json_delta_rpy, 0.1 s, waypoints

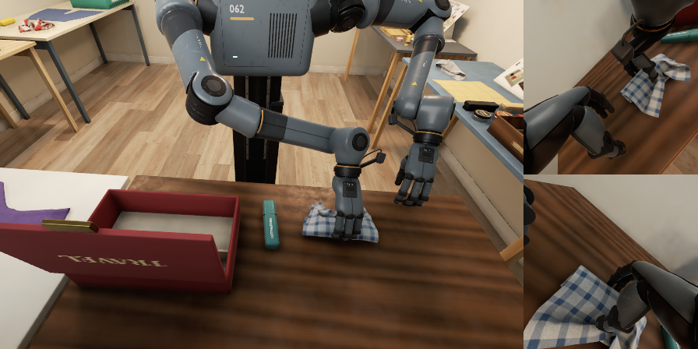R 471 208 31, -2 1 -100, 99 -12 -2, 58, tips 17 10 124, 27 84 125, 6 85 124, -16 86 121. L 410 371 89, -1 0 -100, -94 35 1, 56, tips 17 -10 124, 27 -83 124, 6 -83 124, -16 -83 121. Base. Camera 852 -60 582, -72 7 -69, 7 100 3

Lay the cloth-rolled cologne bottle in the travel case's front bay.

{"right": {"position": {"x": 0.2, "y": 0.0, "z": -11.7}, "rotation": {"roll": 0.0, "pitch": -0.3, "yaw": 0.7}, "grip": 0.64, "thumb": {"thumb_x": 0.0, "thumb_y": -2.6, "thumb_z": 0.0}, "index": {"index_x": 0.1, "index_y": 1.8, "index_z": 0.0}, "middle": {"middle_x": 0.0, "middle_y": -0.4, "middle_z": -0.1}, "ring": {"ring_x": -0.3, "ring_y": 0.3, "ring_z": 0.0}}, "left": {"position": {"x": 0.0, "y": -0.4, "z": -0.2}, "grip": 0.59, "thumb": {"thumb_x": -0.5, "thumb_y": 0.0, "thumb_z": 0.3}, "index": {"index_x": -0.3, "index_y": -0.1, "index_z": 0.0}, "middle": {"middle_x": 0.0, "middle_y": -0.7, "middle_z": -0.1}, "ring": {"ring_x": 0.0, "ring_y": 0.7, "ring_z": -0.1}}, "base": {"forward": 0.3, "left": 0.0, "turn_left": 0.0}}
